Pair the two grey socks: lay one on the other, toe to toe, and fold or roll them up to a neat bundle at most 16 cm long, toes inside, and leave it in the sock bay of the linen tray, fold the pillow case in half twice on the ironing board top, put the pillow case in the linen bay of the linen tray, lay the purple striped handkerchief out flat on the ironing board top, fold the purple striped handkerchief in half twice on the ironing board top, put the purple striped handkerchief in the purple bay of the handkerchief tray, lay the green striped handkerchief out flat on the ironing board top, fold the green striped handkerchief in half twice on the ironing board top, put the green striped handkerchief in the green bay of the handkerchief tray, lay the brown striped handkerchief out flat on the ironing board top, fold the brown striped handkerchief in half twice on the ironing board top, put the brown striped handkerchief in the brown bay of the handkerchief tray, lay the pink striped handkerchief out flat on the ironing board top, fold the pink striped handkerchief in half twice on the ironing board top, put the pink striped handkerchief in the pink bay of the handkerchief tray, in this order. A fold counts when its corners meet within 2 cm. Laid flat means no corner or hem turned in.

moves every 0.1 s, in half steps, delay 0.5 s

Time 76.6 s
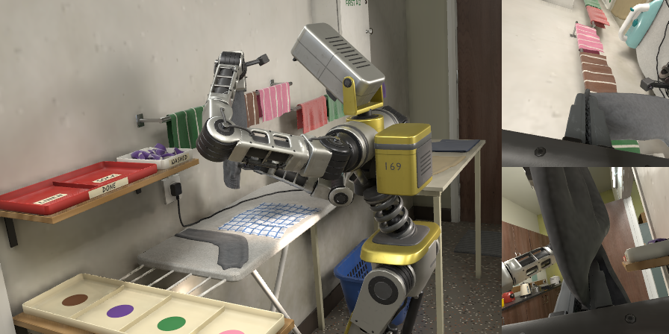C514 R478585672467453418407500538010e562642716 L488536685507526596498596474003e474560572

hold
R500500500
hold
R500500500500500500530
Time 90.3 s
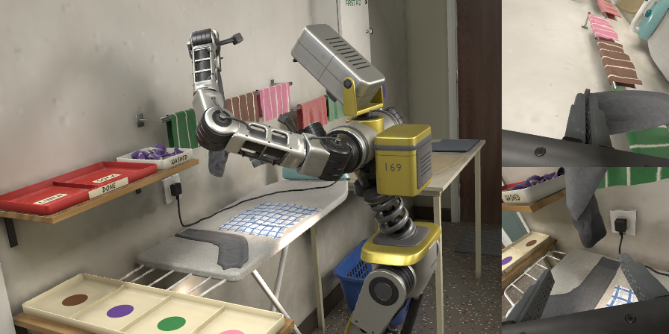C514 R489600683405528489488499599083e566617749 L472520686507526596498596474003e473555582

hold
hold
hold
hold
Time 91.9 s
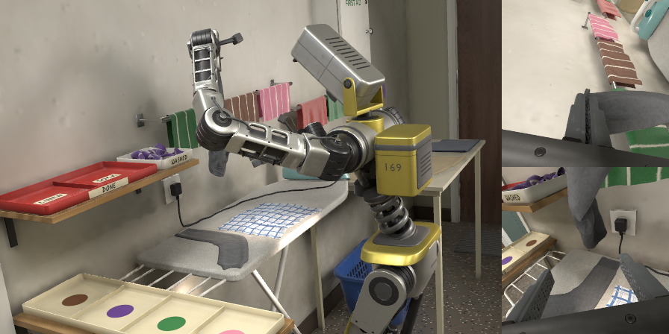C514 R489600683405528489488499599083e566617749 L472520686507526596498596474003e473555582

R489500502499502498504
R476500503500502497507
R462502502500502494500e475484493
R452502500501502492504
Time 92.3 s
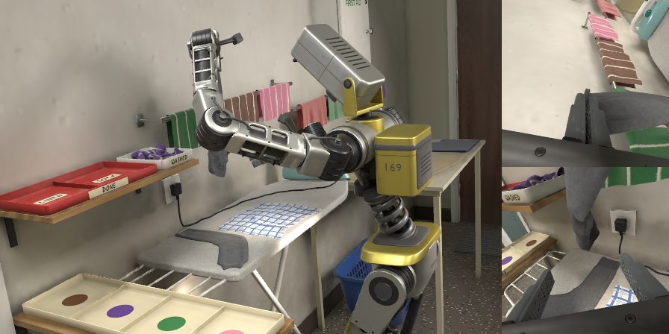C514 R489600683405528489488499599083e566617749 L472520686507526596498596474003e473555582

R451502498501504492500
R452502500500504494500
R453504501500504494500
R452506500500504494500
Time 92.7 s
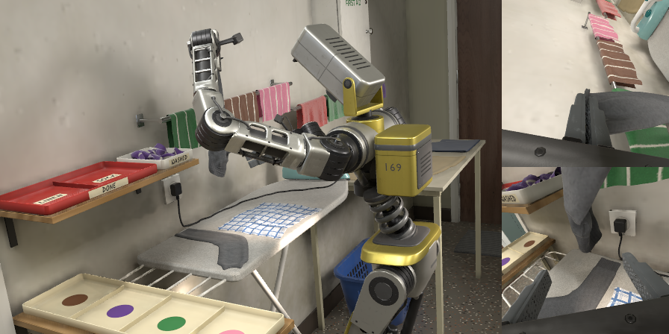C514 R484601684405530490489500599090e563616748 L472520686507527596498596474003e473555582

R452508497500504494500
R453510498500504497504
R453512498500504497500
R453512498500504497497
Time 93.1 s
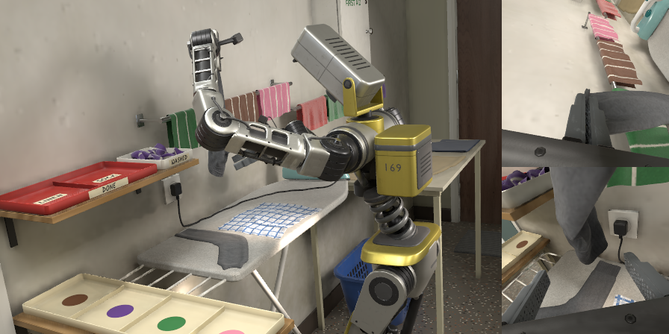C514 R473601684407536493492500600094e556613744 L472520686507526596498596474003e473555582

R463510498500504497500
R475506498500502497500
R489502499
R497502500
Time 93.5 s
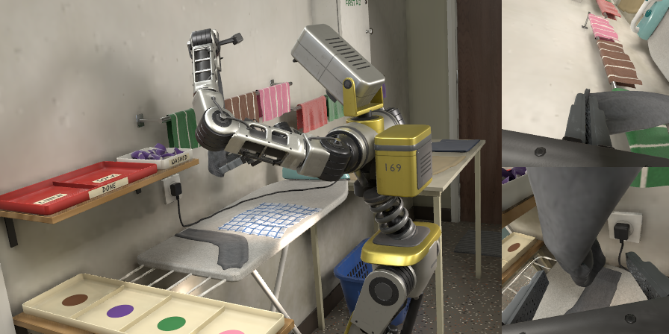C514 R462604683408539496495500600098e550612739 L472520686507527596498596474003e473555582

hold
hold
hold
hold
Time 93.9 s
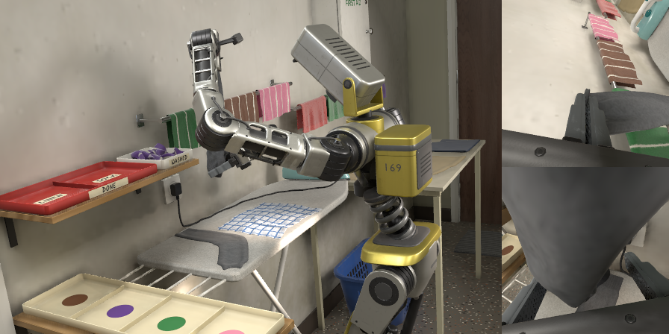C514 R456605683409541497497500600095e547611736 L472520686507526596498596474003e473555582

hold
hold
hold
hold
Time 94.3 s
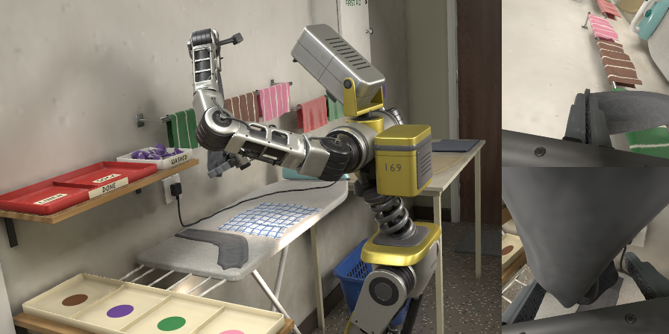C514 R456605683409541497497500600095e547611736 L472520686507526596498596474003e473555582

hold
hold
hold
hold
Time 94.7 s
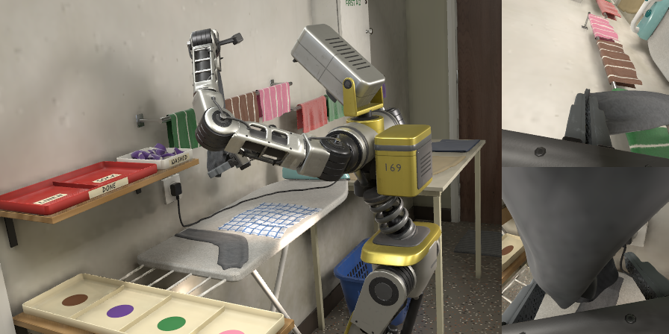C514 R456605683409541497497500600095e547611736 L472520686507526596498596474003e473555582

hold
hold
hold
hold
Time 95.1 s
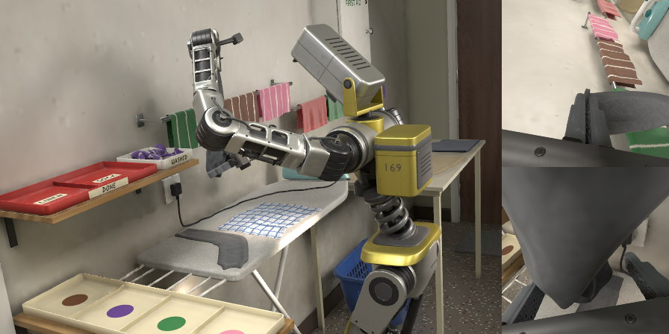C514 R456605683409541497497500600095e547611736 L472520686507526596498596474003e473555582

hold
hold
hold
R500500500500500500465
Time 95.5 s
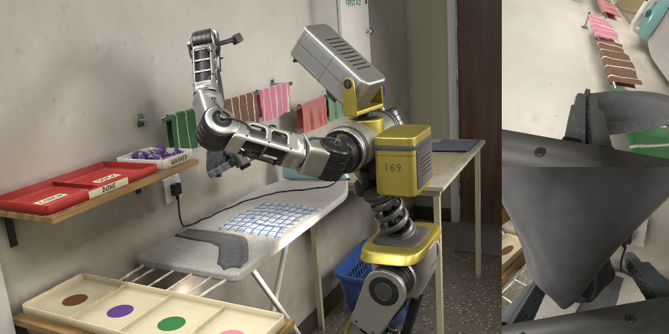C514 R456605683409541497497500600095e547611736 L472520686507526596498596474003e473555582

hold
hold
hold
R500500500500500500480
hold
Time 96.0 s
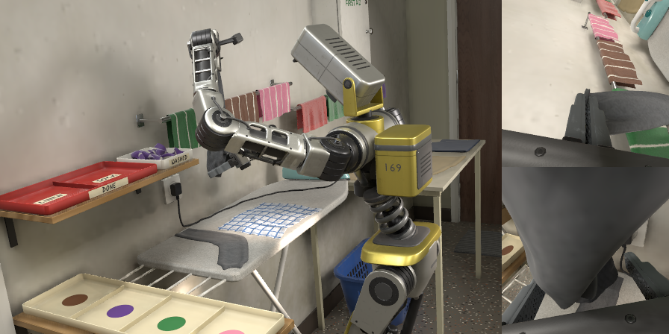C514 R456605683409541497497500600093e547611736 L472520686507526596498596474003e473555582

hold
hold
R500500500500500500490
R500500500500500500490
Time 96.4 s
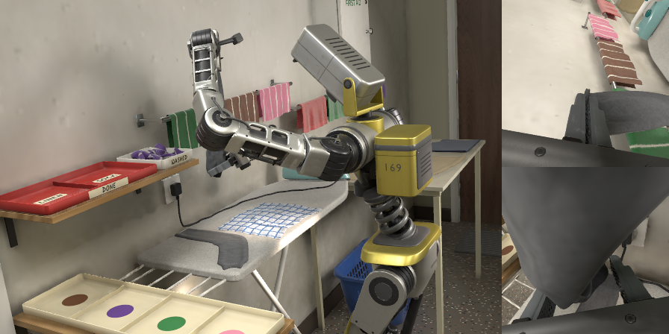C514 R456605683409541497497500600040e547611736 L472520686507526596498596474003e473555582

R500500500500500500490
R500500500500500500490
hold
hold
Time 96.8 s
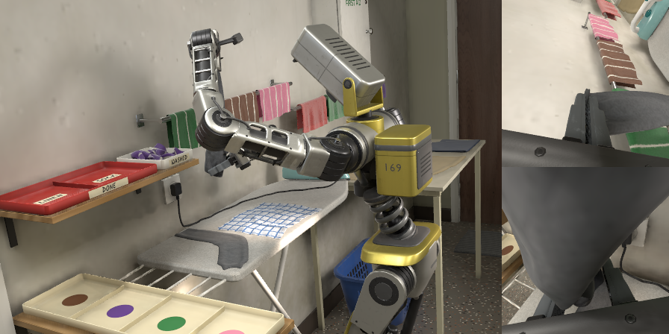C514 R456605683409541497497500600030e547611736 L472520686507526596498596474003e473555582

R500500500500500500490
R500500500500500500490
R500500500500500500495
R500500500500500500495
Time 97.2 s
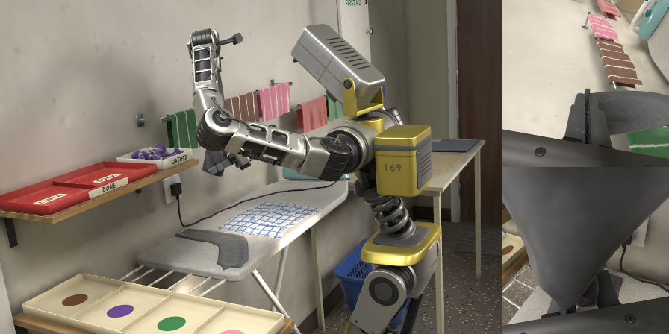C514 R456605683409541497497500600020e547611736 L472520686507526596498596474003e473555582

hold
hold
hold
hold
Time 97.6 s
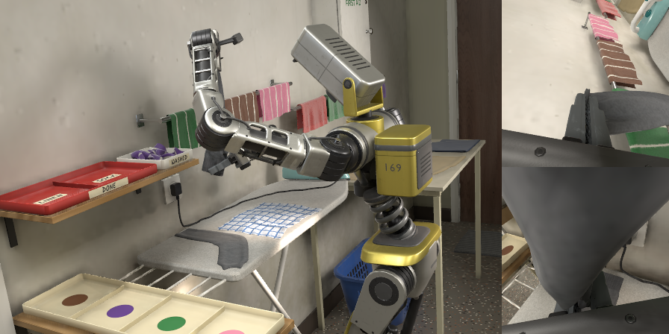C514 R456605683409541497497500600003e547611736 L472520686507526596498596474003e473555582

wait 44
R498500501507496499500 L505504488499500498500e504498483
R498502501514492498500 L509510474497500500500
R500506500520488498500 L514514461494498500500
R498508501526484499500 L517520456492498499500
R497508503528484499500 L520524453490500501500
R497508500528484499500 L519528452492500499500
R499508498527484497500 L515534450492500499500
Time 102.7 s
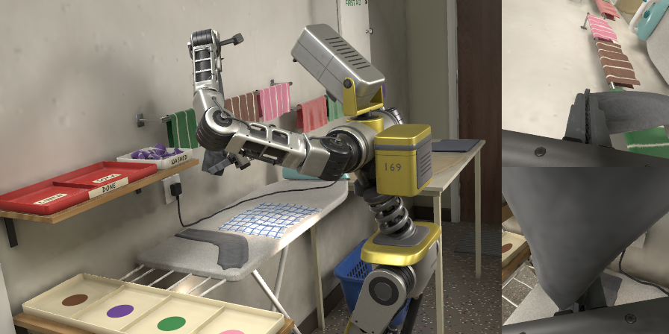C514 R456605683409541497494495600003e547610737 L473521683507527596498596473003e474555579

R499508498527484497500 L510538451490500501500
R497508500527484497500 L510540454490498501500
R497510503527482497500 L510542457492498499500
R497510503528482499500e501472510 L509544455492500499500e521522455
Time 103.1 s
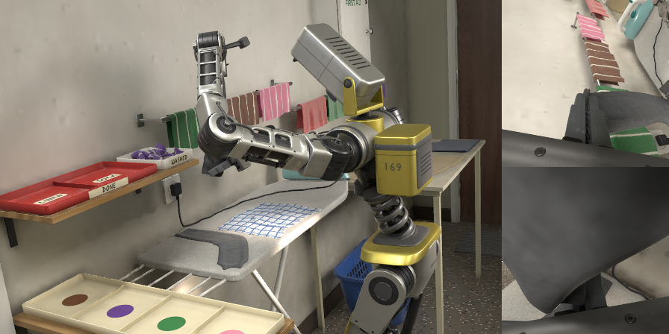C514 R456607683410543495482475595003e548606740 L477526673506533594498594467003e476558570

R498510501528484499500 L507548457490500501500
R497510500527484497500 L506548455490500501500
R496512501527484497500 L503550452492500499500
R494512502526484499500 L502552453492498499500
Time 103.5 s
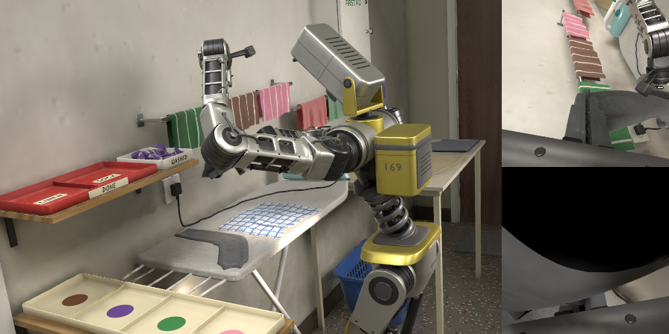C514 R455609683412546492470456585003e548601742 L479535663505539592498592461003e479564561

R497514503526484499500 L503552455490498501500
R497512503524484497500 L506552458489500499500
R496512501523484499500 L505554461489500499500
R496512501521486500500 L501558459489498499500
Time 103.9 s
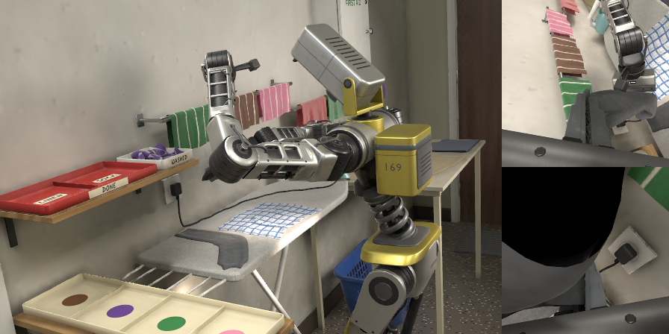C514 R454611683413549492460440569003e547596743 L480546652505545589498589455003e484570551

R497512503520486498500 L497560460490498501500
R496510501520486498500 L495560464490500501500
R496510501518488500500 L495560467489500499500
R496512501517488498500 L496558469489498499500
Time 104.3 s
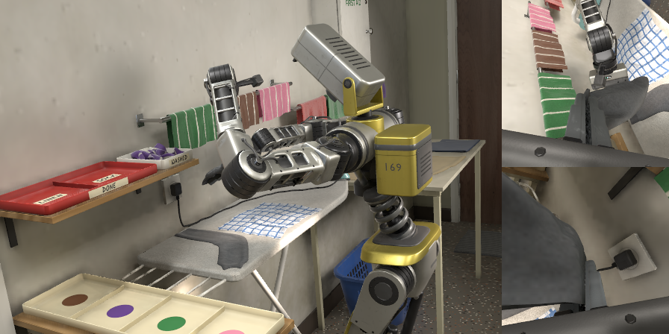C514 R453614684415551490451429551003e547592743 L481557643504551586498586449003e491576542

R494512502517488498500 L498558470490498501500
R496512501517488498500 L498556470490500501500
R496512501516488500500 L498556470490500501500e535520482
R493510501516488500500 L497558473492500499500
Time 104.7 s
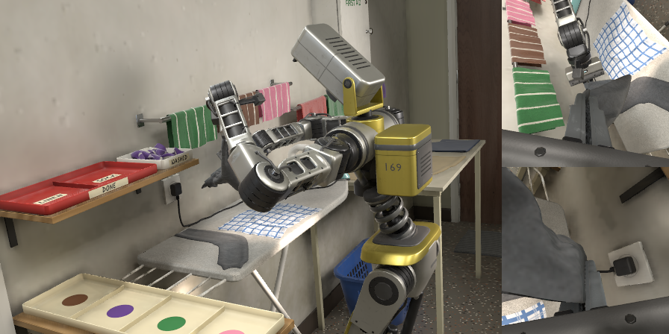C514 R452617684416553490447422534003e547590743 L480571635503557582499582443003e500582535

R494510502517488498500e496482495 L495560473492498499500
R496510501516488500500 L493562471490498501500e538512485
R496512501516490500500 L493562471491500502500
R496512501516490500500 L492560470493500501500
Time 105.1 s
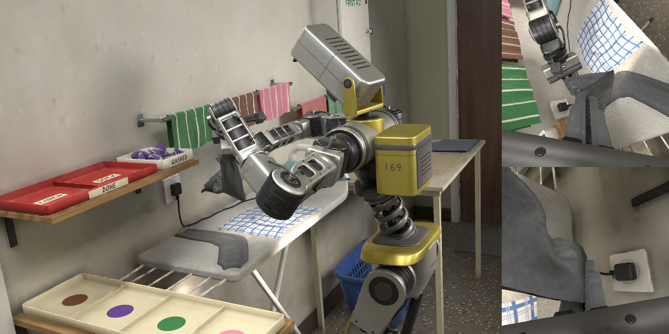C514 R451620685417555489444420519003e546588743 L480584628502563578499578437003e508585530

R494508502514490498500 L494558468492498499500
R497508503510492499500 L496544477
R498508501507494499500 L495530486496500501500
L496516493497500500500
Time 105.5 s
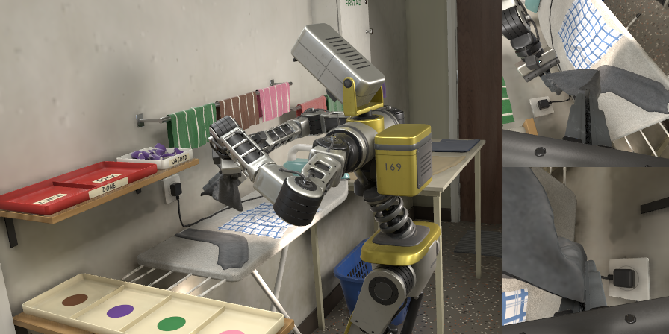C514 R450622685419557489442419503003e545585742 L479597622501567574499574433003e517588527

hold
hold
hold
hold
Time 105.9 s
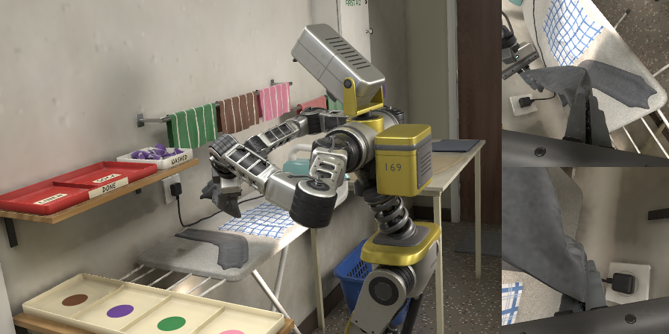C514 R449624685420559489442419493003e545584741 L477607617501570571499571430003e523589526

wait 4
E506500
E527500
E558500
E585500
E596500
E584500
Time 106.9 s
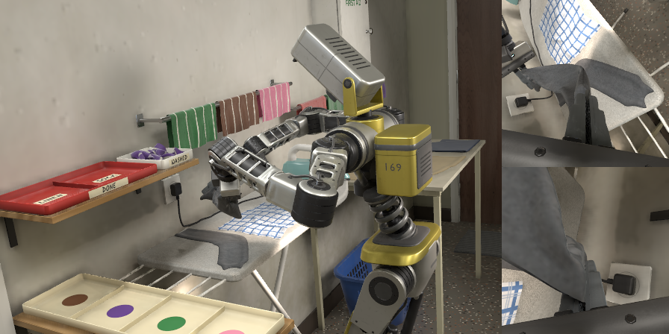C514 R449624685420559489442419493003e545584741 L477608616501570571500571430003e523589526

E554500
hold
hold
hold
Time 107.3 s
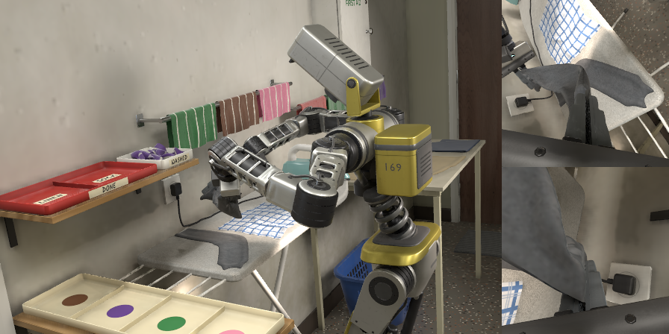C514 R449624685420559489442419493003e545584741 L477608616501570571500571430003e523589526

hold
hold
hold
R496506499 L500512500
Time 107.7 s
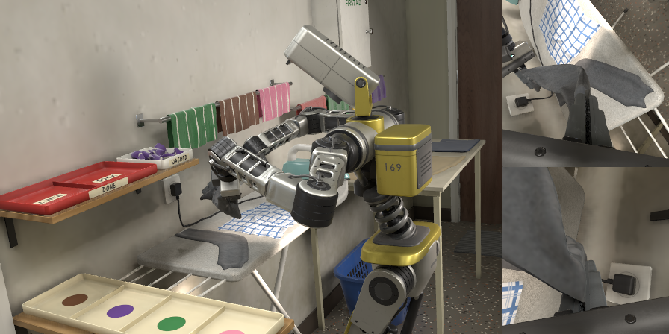C514 R449624685420559489442419493003e545584741 L477608616501570571500571430003e523589526

R490514500 L498526500
R485522499 L496538499
R482526500 L494546499
R482528500 L494548499
R482528500 L494548499
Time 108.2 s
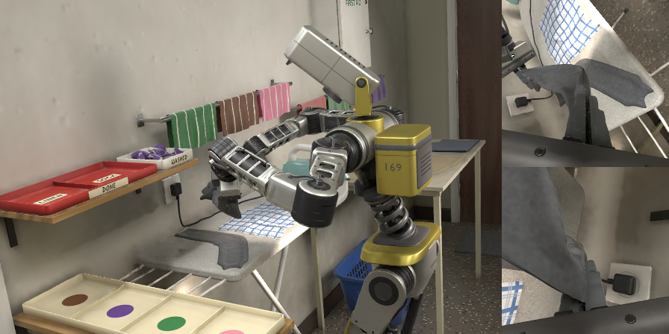C514 R449624685420559489442419493003e544584741 L477609616501570571500571430003e523589526

R482530500 L495550497498498500500e506504499
R482530502 L497552495
R484528500502500502500 L497552495
R484526500 L495552497
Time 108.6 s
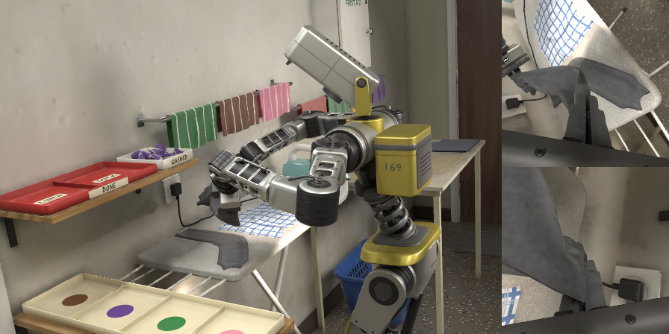C514 R445630685420559489441419492003e543587739 L476618616501570571499571430003e524588525

R484526500 L495548497
R484526500 L493546497
R484528502 L494548499
R484526500 L494548501
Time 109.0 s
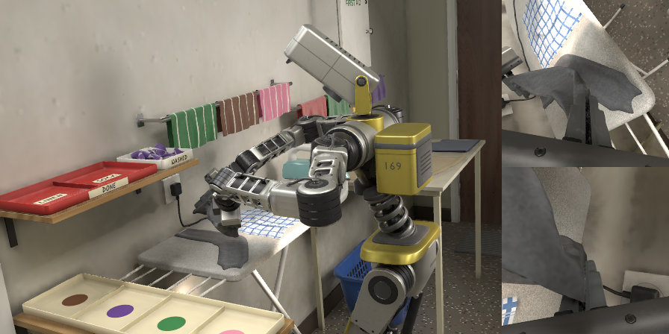C514 R441636685420559489442419492003e540591735 L475630616501571571500571429003e525589525

R486520501 L496536501
R490516500 L500524498
hold
hold
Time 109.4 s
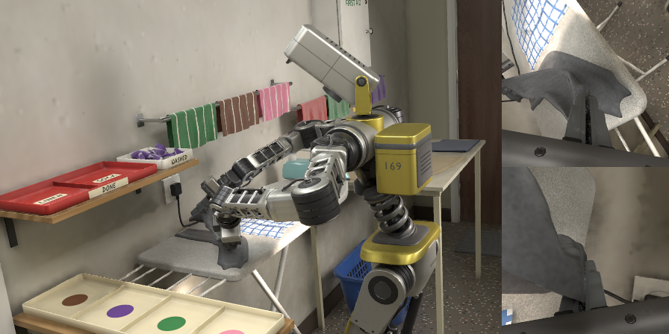C514 R437642685420559489442419492003e539595732 L474641615501571571500571429003e523588526

L500500500
hold
hold
R500490500 L502488502
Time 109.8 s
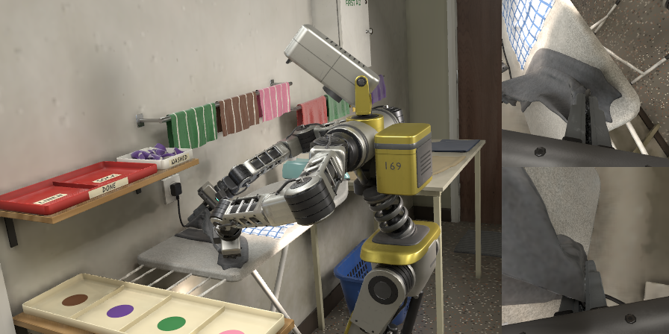C514 R435646685420559489442419492003e538597730 L473646615501571571500571429003e521587526

R500478502 L502476502
R503466503 L507468503
R507462505 L510464506e514508497
R516466507 L516466509
R523476511 L523474511
R530488516 L530486516
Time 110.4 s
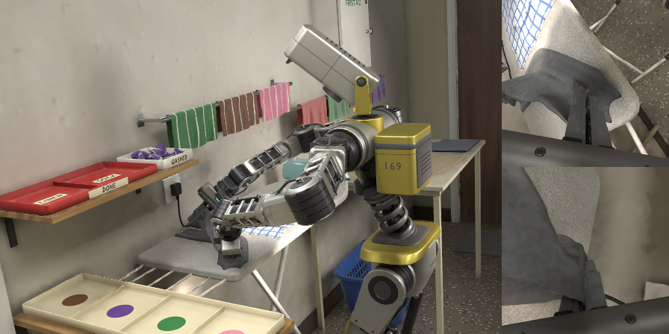C514 R435644685420559489442419492003e538595730 L474645616501571571500571429003e522587526

R535498519e524492532 L533496517
R530510516 L528508516
R521520510 L523520511
R511534504500500498500 L512530506500502500500
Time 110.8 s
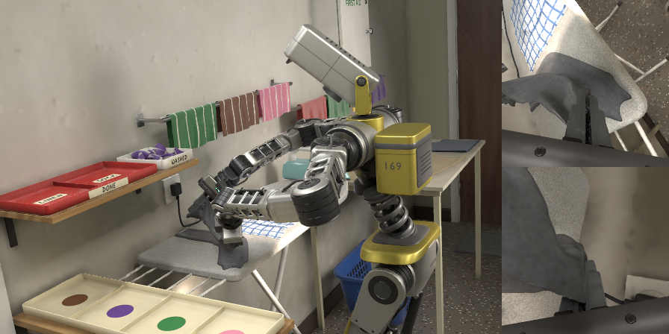C514 R438637687420559489442419492003e540591735 L477637617500571570500570429003e525588525

R504536501 L502534502
R502534500 L500530498
R500524500 L500522498
R500512500 L500512500
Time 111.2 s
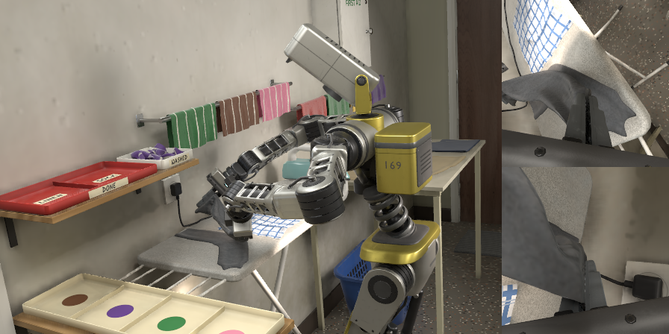C514 R444637690420559489442419492003e544591740 L483638620500571571500571429003e526587525

R500504500 Le502506500
hold
hold
hold
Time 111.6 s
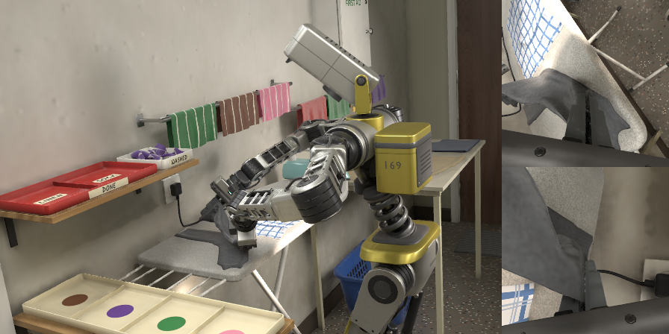C514 R445645691420559489441419492003e545596739 L484644621501571571499571429003e524586525

hold
hold
hold
R496500499 L498502498500502500500
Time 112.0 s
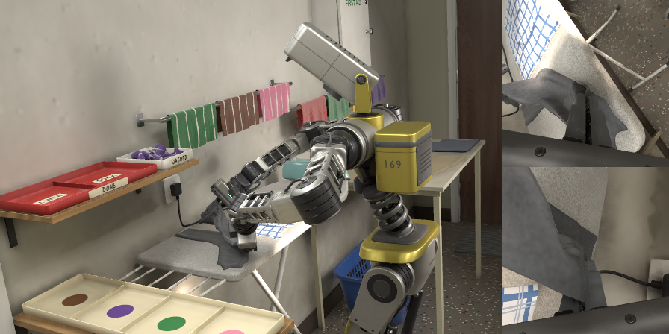C514 R445645691420559489442419492003e545596739 L484645621501571571499571429003e524587525

R491502498 L495504497500504500500
R491504496 L493504495500506500500
R491504496 L493504495500506500500
R491504496 L493506495500506500500
R491504496 L493506495500506500500
R491504496 L492506494500506500500
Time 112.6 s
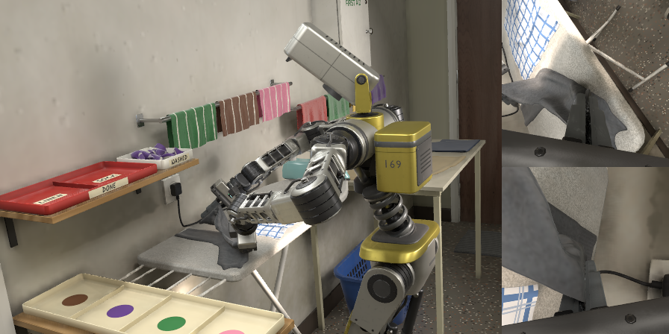C514 R445646690420559489442419492003e544596739 L484646621502571571498571429003e523587525

R489504496 L494506493498506500500
R489504496498500500500 L495506495498506500500
R489504498 L493506495500506500500
R491502498 L493506495500504500500
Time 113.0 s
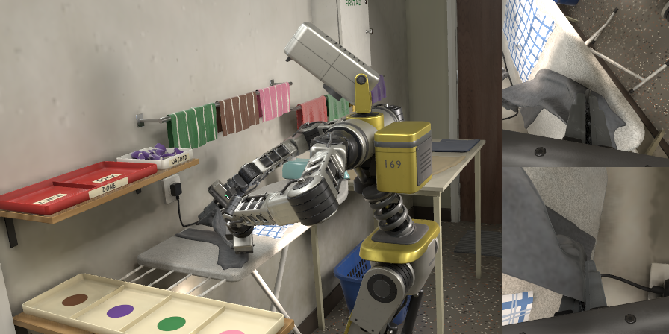C514 R443646690420559489442419492003e543597737 L482647620505570571495571430003e521588526

R491502496 L493506495500504500500
R489502496 L493506495500506500500
R489504496 L492506494500506500500
R489504498 L493506495500506500500
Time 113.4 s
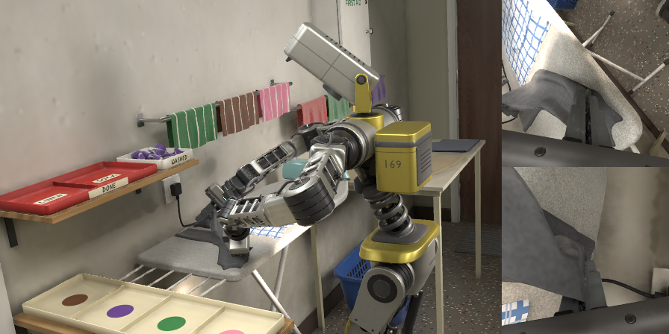C514 R440647689420559489442419493003e541597735 L481648618508571570492571430003e520588527

R491504496 L493504495498506500500
R491504498 L493504495498506500500
R491504498 L491504496500506502500
R489504498 L493506495500506500500
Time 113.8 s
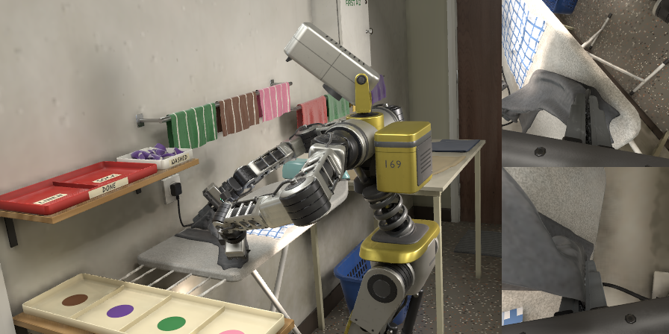C514 R438648688420559489442419493003e540598732 L479649617511571570489571430003e518588527

R491506496 L493506495500506500500
R491506498 L493506495500506500500
R491504496 L493504497500506500500
R489504496 L493504495500506500500
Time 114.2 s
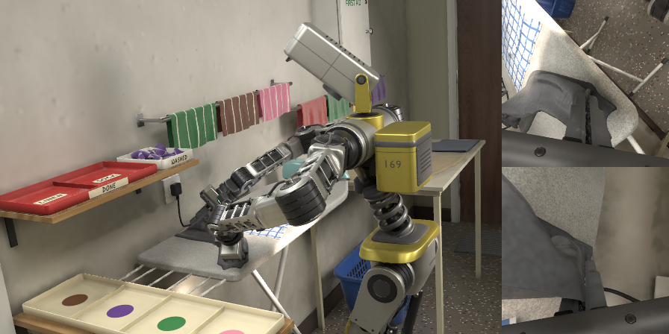C514 R436649688420559489442419493003e539598730 L477650616514571569486570430003e515588528

R491504496 L495506495500506500500
R491504498 L495506495498506500500
R491504496 L493506495498506500500e497514503
R489504496 L492506494500506500500e502526502
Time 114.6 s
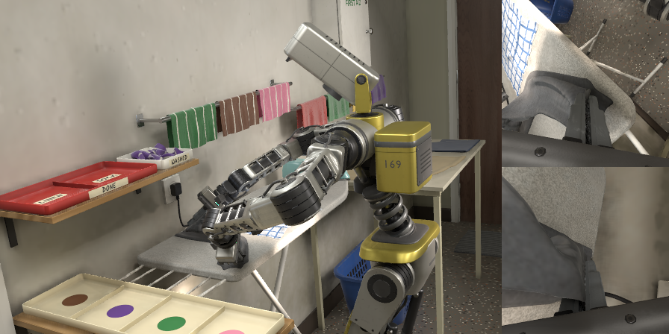C514 R434650687420559489442419493003e537598728 L476651615517571569483571431003e513587529

R489504498 L492506494500506502500e504528501
R489504498 L492506494500506500500e505530503
R489502498 L493506495500506500500e503534505
R492502500 L495504497e503526503
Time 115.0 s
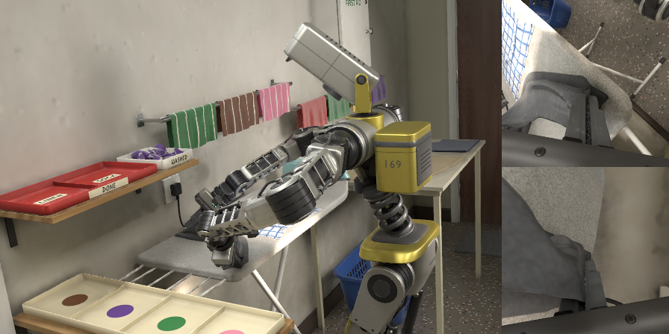C514 R431651686420559489442419493003e536599725 L474653614520571567479570432003e511589530

hold
L500500500
hold
R500500500
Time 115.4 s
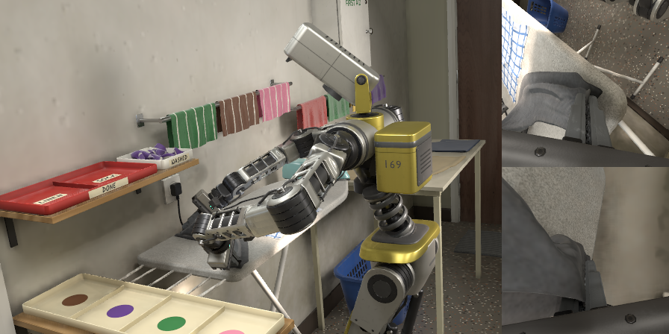C514 R429652685420559489442419493003e535599722 L473654613523571567476571433003e511595531

hold
hold
hold
R502500502
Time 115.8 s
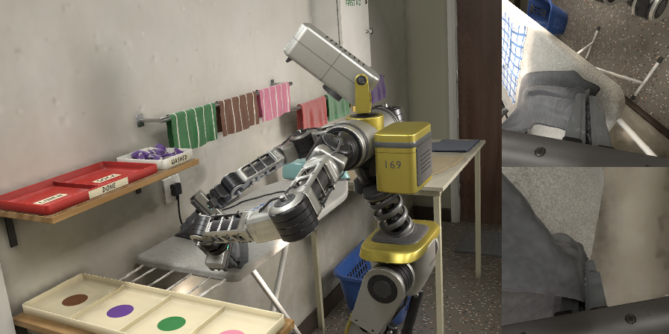C514 R428652686420559489442419493003e534599722 L472654613524571566476571434003e512597531

R505502503 L502502502500502500500
R508502506
R508502508 L502504502
R506502509 L504504501
R506502507 L504504501498500500500
R508502506 L504502501
R508502508 L504502501
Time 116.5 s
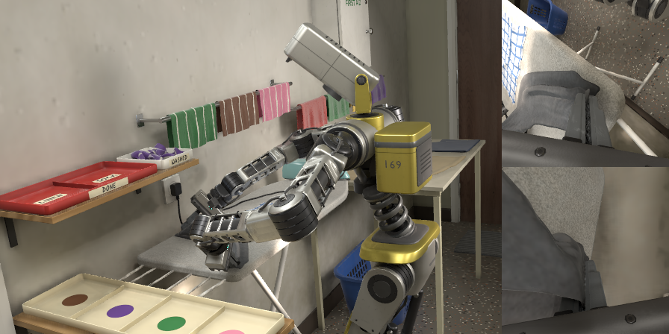C514 R429652686420559489442419493003e535599723 L473655613524571566475571434003e512597531

R510502508
R510502506 L502504500
R506502507
R506502509
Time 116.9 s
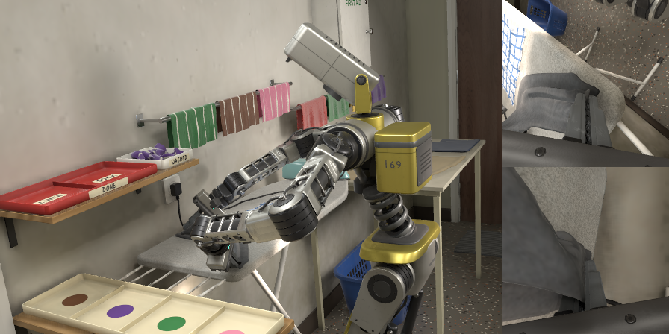C514 R431652688420559489442419493003e536600726 L473655613524571566475570433003e512597531

R506502509
hold
L500502500
hold
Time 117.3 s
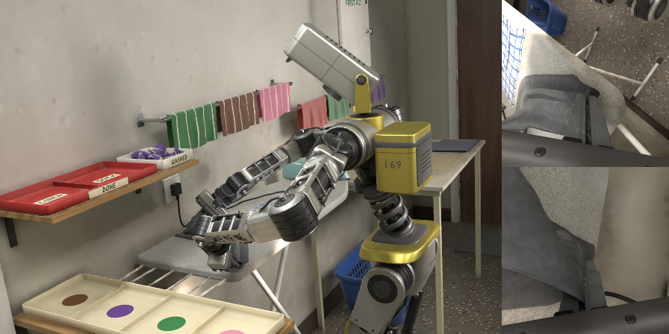C514 R433653689420559489442419493003e538600728 L474655613524571566475570433003e512597530

hold
R502494500 L500492502500498500500
R503484497502500502500 L502482502500494500500e507494496
R506476499 L502472502500492500500
